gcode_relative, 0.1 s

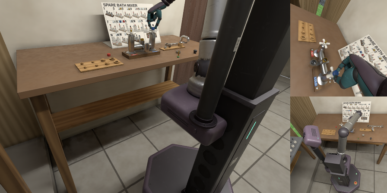R 545 -75 1000, 0 0 -100, 71 71 0, 4, tips 16 34 123, 16 61 125, 7 45 63, -10 43 56, -22 42 51. Base. Camera -276 549 1151, 69 -50 -53, -56 -83 5

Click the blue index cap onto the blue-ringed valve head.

G91 G1 X0.0 Y0.0 Z-1.3 A0.0 B0.0 C0.0 S0.0
